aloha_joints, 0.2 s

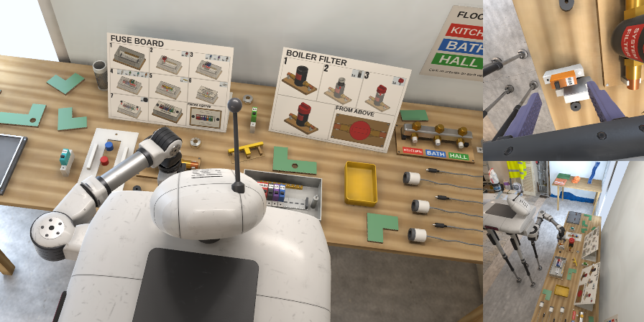R joints -97 97 89 134 84 86 52, 539 172 965, 0 0 -100, 100 2 0, 68. Torso joints 686. Base. Camera -199 -62 2237, 56 3 -83, 12 -99 5
[-1.697, 1.695, 1.554, 2.343, 1.473, 1.496, 0.911, 0.62, 0.686, 0.000, 0.000, 0.000]

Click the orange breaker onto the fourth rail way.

[-1.685, 1.665, 1.629, 2.346, 1.546, 1.463, 0.897, 0.62, 0.686, 0.000, 0.000, 0.000]
